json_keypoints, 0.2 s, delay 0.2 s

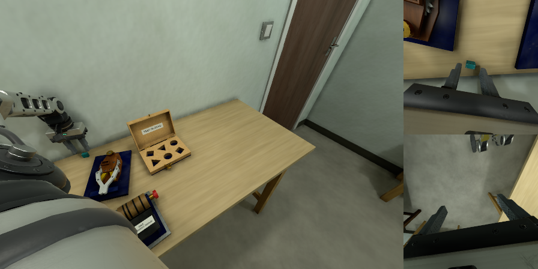R 302 -296 466, 0 0 -100, 0 100 0, 110. L 192 734 51, 0 0 -100, -76 65 0, 40. Base. Head 34 42. Camera 109 48 541, 62 42 -66, 57 -82 0
{"right": {"points": [302.3, -296.2, 586.1, 302.4, -361.1, 466.1, 302.4, -231.1, 466.2]}, "left": {"points": [191.8, 733.8, 170.7, 168.9, 753.0, 50.8, 214.4, 714.6, 50.7]}, "base": [0.0, 0.0, 0.000], "head": [0.601, 0.726]}

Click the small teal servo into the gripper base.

{"right": {"points": [302.3, -296.2, 586.0, 302.3, -361.2, 466.0, 302.4, -231.2, 466.1]}, "left": {"points": [191.8, 734.4, 162.4, 168.8, 753.2, 42.4, 215.0, 715.4, 42.4]}, "base": [-0.2, 0.0, 0.000], "head": [0.601, 0.724]}
